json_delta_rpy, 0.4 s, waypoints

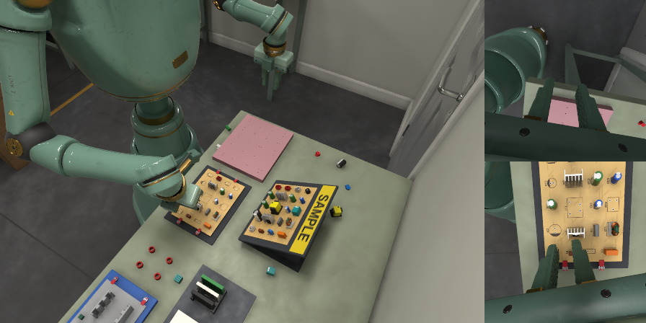R 315 -248 864, -5 29 -95, 98 18 1, 19. L 301 240 907, 0 0 -100, 100 0 0, 30. Base. Camera 650 -555 1585, -30 54 -79, 86 51 1

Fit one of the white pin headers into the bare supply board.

{"right": {"position": {"x": -11.5, "y": 30.2, "z": 9.9}, "rotation": {"roll": -3.3, "pitch": -0.8, "yaw": 14.7}, "grip": 0.19}, "left": {"position": {"x": 0.1, "y": 0.1, "z": 0.0}}, "base": {"forward": 0.0, "left": 0.1, "turn_left": 0.0}}
